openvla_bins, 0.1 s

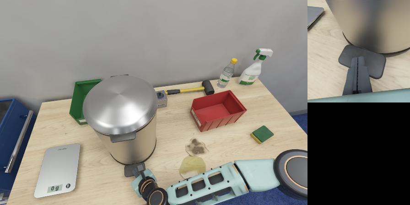R -91 299 660, -51 -11 86, 77 -51 39, 0. Camera 749, 0 -60 -80

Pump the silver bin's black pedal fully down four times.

128 131 132 128 128 128 1
